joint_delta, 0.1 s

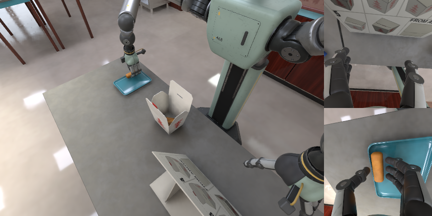R joints 126 59 -139 115 -74 4 51, 450 -403 880, -1 -14 -99, 3 99 -14, 37, tips 0 -28 145, 23 26 147, 0 26 146, -23 26 147. L joints -24 143 12 94 -61 44 -146, 517 448 1069, 0 0 -100, 0 -100 0, 126, tips 0 76 145, 23 -74 147, 0 -74 147, -23 -74 147. Torso joints 678. Base. Camera 789 358 1531, -36 -50 -79, -78 62 -4

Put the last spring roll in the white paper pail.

R485502512493498495496501t500501500i500499500m500500500r500499500 L500501500499500501499500 T499 B500500500
